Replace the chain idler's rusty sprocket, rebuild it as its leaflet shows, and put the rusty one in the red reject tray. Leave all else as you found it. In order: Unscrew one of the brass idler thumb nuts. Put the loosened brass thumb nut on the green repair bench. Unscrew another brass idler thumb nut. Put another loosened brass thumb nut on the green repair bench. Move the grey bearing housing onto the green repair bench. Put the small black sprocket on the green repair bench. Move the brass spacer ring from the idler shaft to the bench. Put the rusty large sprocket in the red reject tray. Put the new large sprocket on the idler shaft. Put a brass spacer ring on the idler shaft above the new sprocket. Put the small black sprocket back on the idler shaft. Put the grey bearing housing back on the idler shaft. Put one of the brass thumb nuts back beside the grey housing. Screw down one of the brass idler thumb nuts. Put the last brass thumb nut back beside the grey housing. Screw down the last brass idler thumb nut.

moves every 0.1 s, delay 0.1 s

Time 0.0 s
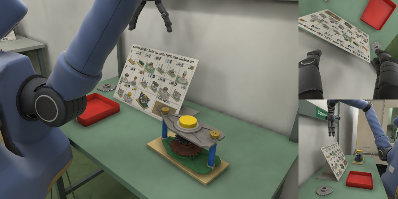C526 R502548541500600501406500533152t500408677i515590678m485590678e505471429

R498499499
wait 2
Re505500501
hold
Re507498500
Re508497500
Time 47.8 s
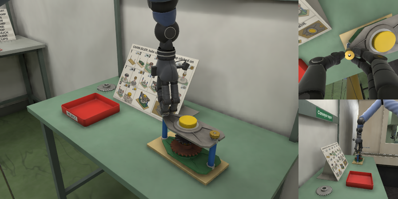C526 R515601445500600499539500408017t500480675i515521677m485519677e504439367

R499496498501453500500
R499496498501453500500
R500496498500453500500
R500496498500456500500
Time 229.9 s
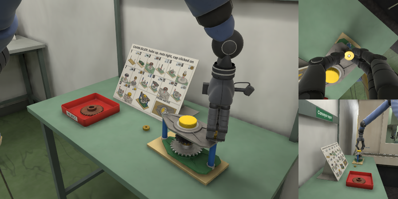C526 R550602406499600500471500404017t500480675i515519677m485519677e479444354

R501497499500545500500
R501497498500548500500e510520481
R501498498500550500500
R500497498500550500500
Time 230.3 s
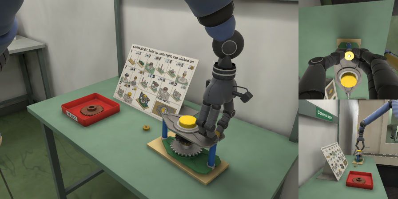C526 R550602406500600500417500444017t500480675i515519677m485519677e481450346

R500497498500549500500
R500498498499549500500
R500498498499549500500
R500498498500549499500
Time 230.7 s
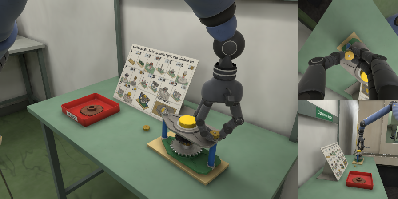C526 R551603406499600500401499516017t500480675i515519677m485519677e483457338

R499498498500549499500
R499498498500547500500
R499498498499544500500
R498498498499541500500
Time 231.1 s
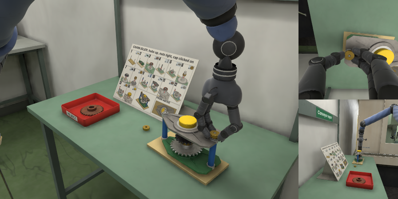C526 R551603405500600501436499577017t500480675i515520677m485520677e485464331

R498499498499539500500
R498499498500536500500
R498499498500533500500
R498499499499531500500
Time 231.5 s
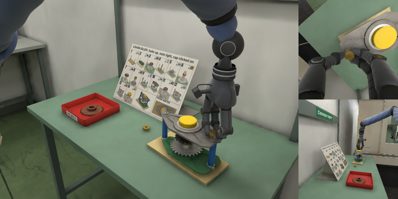C526 R550603405500600501488499599017t500480675i515520677m485520677e486469327

R498499499499530500500
R498499499499528500500
R498499499499527500500
R498498499499526500500
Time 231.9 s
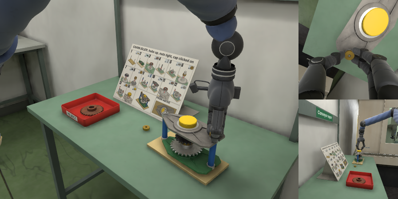C526 R550603405500600500532500595017t500480675i515520677m485519677e487473324

R498498499500525500500
R498498499500523500500t500526488i500478491m500478491
R498498499499521500500
R498499499499514500500
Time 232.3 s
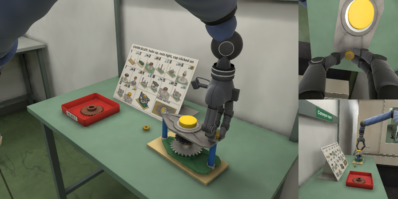C526 R550603405500600501564500577017t500480675i515520677m485519677e487476322

R498499499499506500500
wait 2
Rt500519492i500484494m500484494
R499499499t500506498i500495499m500495499
Rt500499500i500501500m500501500
R498497499t500498500i500502500m500502500
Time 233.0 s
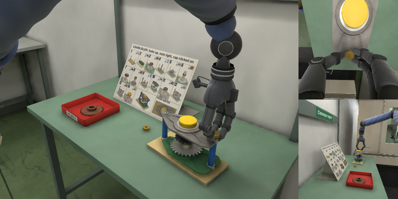C526 R550603405500600500571500571018t500480676i515520677m485520677e488477322

R499488499t500497500i500503500m500503500
R499477500t500496500i500504500m500503500e498496500
R497463503500498500500t500490501i500510500m500510500e494490501
R494457506500495500500t500490500
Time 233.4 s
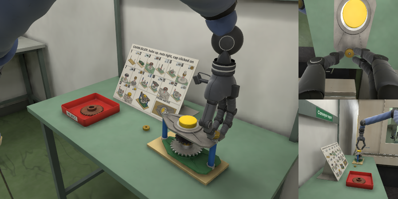C526 R550598405500600500571500571025t500476676i515524678m485524678e486476321

R488464514500490500500t500493500i500506500
R483477521500486500500t500496500
R481491525500483501500
R480499525500482501500
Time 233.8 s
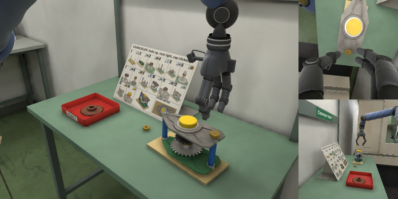C526 R545583410501600500560499580043t500467676i515532678m485532678e482469323

R479502525500483501500
R479501524500483500500
R479500524500483500500
R478500525500483500500
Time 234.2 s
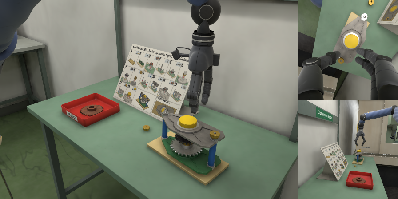C526 R537584421500600499537500593044t500466676i515532678m485533678e485468328

R479501524500483501500
R479501524501483501500
R480501524501483500500
R479502524500483500500
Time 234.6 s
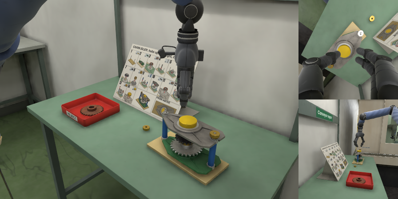C526 R528584432500600500512500599044t500466676i515532678m485533678e489467333

R478502524500483501500
R479501524500483501500
R480501524501483500500
R480502524501483500500
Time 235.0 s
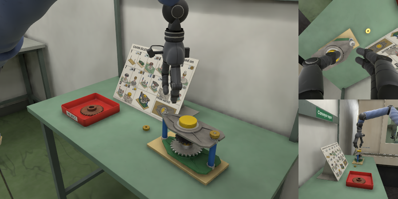C526 R519586442500600499486501599044t500466676i515532678m485533678e493467341

R479502523500483500500
R479503523500483500500
R479507523500483501500
R479515523501483501500
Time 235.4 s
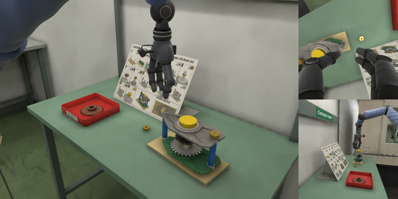C526 R511587453501600499461501592044t500466676i515532678m485533678e498469349

R480527523501484500500
R482537520500485500500
R484544518500487500500
R486548514501489500500
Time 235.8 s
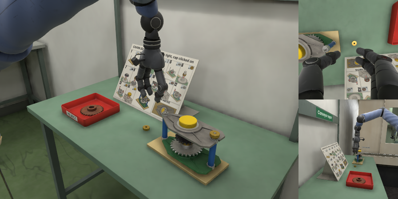C526 R503599463500600499440501580044t500466676i515532678m485533678e507476361

R490545509501493500500
R493541504501496500500
R495532502
R497522501
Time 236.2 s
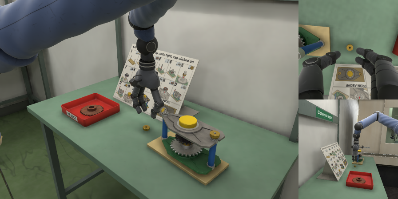C526 R499619467500600499431500572044t500466676i515532678m485533678e516488370

R499510500
hold
hold
hold
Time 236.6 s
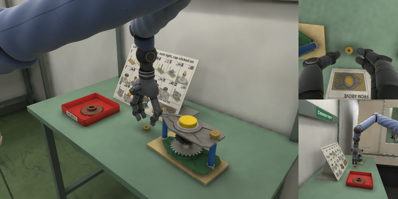C526 R498626468500600500430500572044t500466676i515532678m485533678e518492372

R499499499500499500500
hold
hold
R499498500
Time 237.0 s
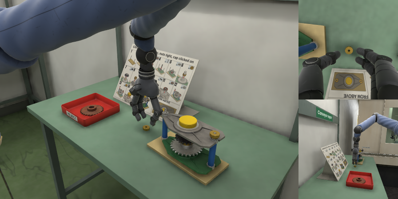C526 R498626468500600500430500571044t500466676i515532678m485533678e518492372

R499500500
R499509499
R499518498
R499521498
R499519499
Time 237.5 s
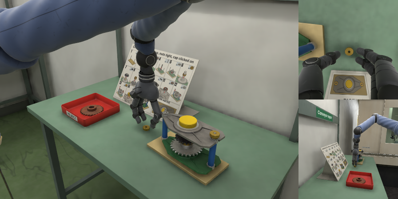C526 R498630468500600500430500571044t500466676i515532678m485533678e519494374

R498510500
hold
R499500499
Ri500501501m500501501
